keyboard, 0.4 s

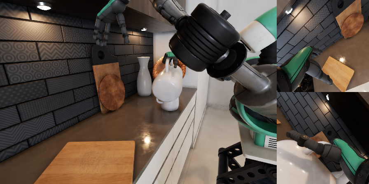R 165 105 918, -50 81 32, -85 -52 0, 7, tips 122 16 48, 24 38 63, 5 38 67, -9 32 52, -30 27 52. L -90 -41 554, 0 100 0, 86 0 -52, 96, tips 15 12 123, 21 -106 124, 4 -106 125, -13 -107 122, -28 -104 102. Camera 467, -1 28 96, 100 4 0

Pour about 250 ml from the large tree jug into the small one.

R> d2 r6 w1 k1 l1 z3
